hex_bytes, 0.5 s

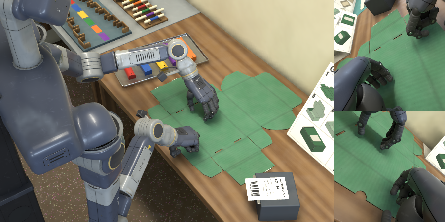R 20 1251 1074, 9 99 6, 83 -11 55, 17, tips 17 24 106, 17 70 108, 6 44 74, -10 40 66, -22 39 60. L 72 1234 1229, 0 100 0, -71 0 70, 49, tips 15 -15 124, 21 -79 125, 4 -79 125, -12 -80 122, -27 -82 109. Base. Camera 1259, -2 70 71, 100 3 0

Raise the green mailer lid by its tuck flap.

7FB809859800800800D0380080080080080080080080080080080080080080080080080486E8008008007C2800800800800800800800800800800800800800800800800800800
